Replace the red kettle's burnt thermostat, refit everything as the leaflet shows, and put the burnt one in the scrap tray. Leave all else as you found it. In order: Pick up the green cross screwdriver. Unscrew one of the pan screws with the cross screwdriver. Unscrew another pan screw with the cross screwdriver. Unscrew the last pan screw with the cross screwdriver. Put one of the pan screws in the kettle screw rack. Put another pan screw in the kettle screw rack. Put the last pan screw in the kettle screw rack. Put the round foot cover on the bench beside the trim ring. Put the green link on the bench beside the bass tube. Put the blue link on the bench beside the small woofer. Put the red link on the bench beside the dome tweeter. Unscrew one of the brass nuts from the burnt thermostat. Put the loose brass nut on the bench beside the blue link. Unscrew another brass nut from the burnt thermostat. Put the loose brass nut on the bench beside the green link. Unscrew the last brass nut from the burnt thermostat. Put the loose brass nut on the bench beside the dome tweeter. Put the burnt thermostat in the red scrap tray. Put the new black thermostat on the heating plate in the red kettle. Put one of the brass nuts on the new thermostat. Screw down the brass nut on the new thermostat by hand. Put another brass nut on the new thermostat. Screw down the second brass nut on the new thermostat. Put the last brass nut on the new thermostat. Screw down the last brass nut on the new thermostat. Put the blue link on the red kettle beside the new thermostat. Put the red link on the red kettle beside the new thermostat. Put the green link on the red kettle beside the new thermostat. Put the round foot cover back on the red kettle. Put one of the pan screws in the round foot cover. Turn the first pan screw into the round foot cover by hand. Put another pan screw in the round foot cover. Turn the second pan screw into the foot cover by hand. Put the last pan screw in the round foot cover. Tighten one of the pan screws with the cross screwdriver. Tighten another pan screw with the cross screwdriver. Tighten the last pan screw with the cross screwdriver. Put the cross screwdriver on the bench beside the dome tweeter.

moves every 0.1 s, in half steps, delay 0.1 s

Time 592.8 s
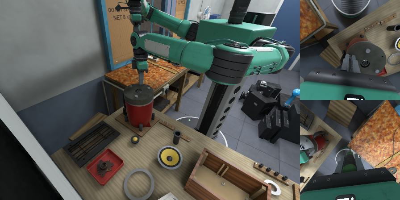C537 R486549470500600500477500597029e501522557 L497590409500600500526500404008e563533343

L506500498500404500500
L507502499500402500500
L506502501500402500500e498484507
L504502502500402500500
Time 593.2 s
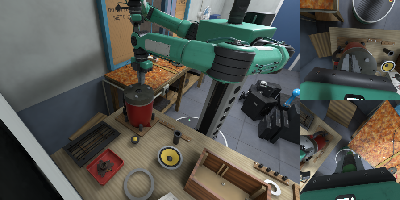C537 R486549470500600500477500597029e501522557 L497590409500600500582501443008e563530343

L503502500500402500500
L502502499500408500500
L502502499502442499500
hold
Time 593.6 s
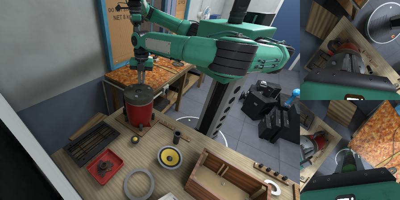C537 R486549470500600500477500597029e501522557 L497590409500600500600500507008e563527344

L502502499500496500500
hold
hold
L504504499
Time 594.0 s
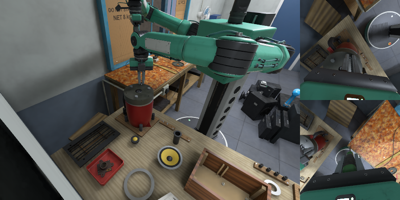C537 R486549470500600500477500597029e501522557 L497590409500600500599500511008e563527344

L504506499
L502498499
hold
hold
L504498499
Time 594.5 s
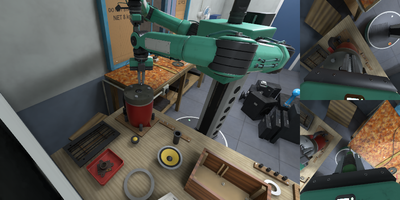C537 R486549470500600500477500597029e501522557 L497590409500600500599500511008e563527344

hold
hold
L503498500500540500500
L504496502500582500500
L503498500500596500500
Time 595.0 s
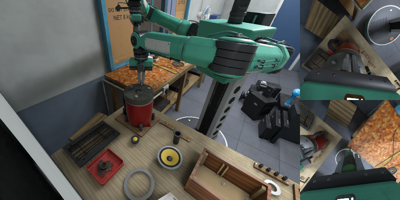C537 R486549470500600500477500597029e501522557 L497590409500600500598500481008e563528344

L500498500500596500500
L502498499500596500500
L502498499501596502500
L502498496501596502500
